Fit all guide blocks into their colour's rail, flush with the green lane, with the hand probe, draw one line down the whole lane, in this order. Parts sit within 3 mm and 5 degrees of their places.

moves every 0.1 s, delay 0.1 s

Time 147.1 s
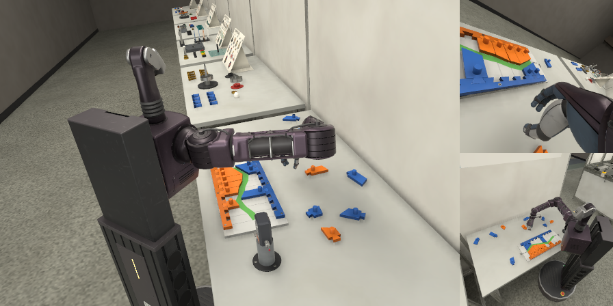C528 R541676545499600499438500578030t513518604i520561605m506561605r492534555l482533550e547612467

R556500494500521499500e499501496
R556500493500521499500e500501500
R557499494500521499500e501501505
R557500494500521499500
R556500494500521499500
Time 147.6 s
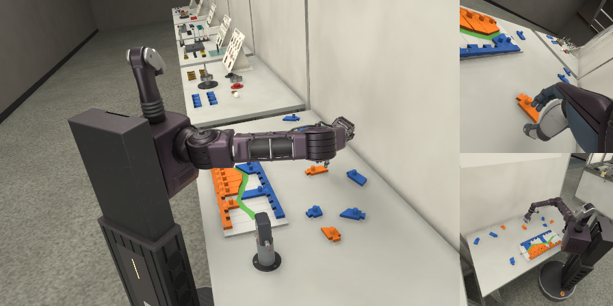C528 R570676542499600500470500595030t513518604i520561605m506561605r492534555l482533550e546613466

R555502494500520499500
R552505495500519499500
R539513497500515499500
R522518498500509499500
R508513500
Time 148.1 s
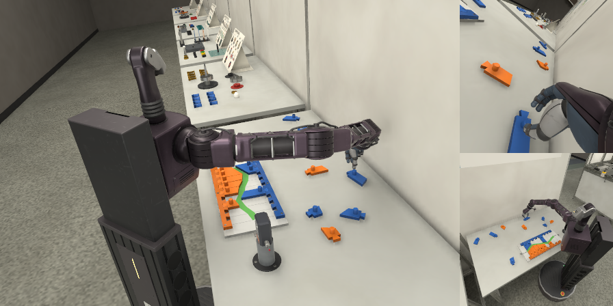C528 R595679539499600500501500600030t513518604i520561605m506561605r492534555l482533550e547618476

R501505501500501499500
R499500500
hold
hold
R498504501t500505500i500496500m500496500
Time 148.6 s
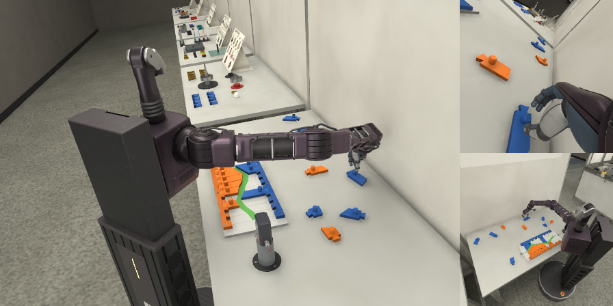C528 R596682539500600500503500600030t513518604i520561605m506561605r492534555l482533550e547620478

R498509501499500499500
R499511500i500496500m500495500
R499511500t500504500i500496500m500495500
Ri500496500m500495500
R498502500t500503500i500495500m500495500
